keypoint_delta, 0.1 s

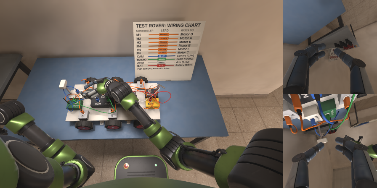R -297 620 378, -94 35 -3, -2 -15 -99, 29, tips 0 -24 145, 12 22 147, -12 22 147. L -689 597 216, -69 64 34, -60 -24 -76, 21, tips 0 20 146, 12 -19 147, -12 -19 146. Base. Head -1 60. Camera 1647, 0 87 50, 100 0 0

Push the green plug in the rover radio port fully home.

R488497500505513500508521500t500500501i500501500m500500500 L500500500497499497502501504i500500500m500500500 B500500500
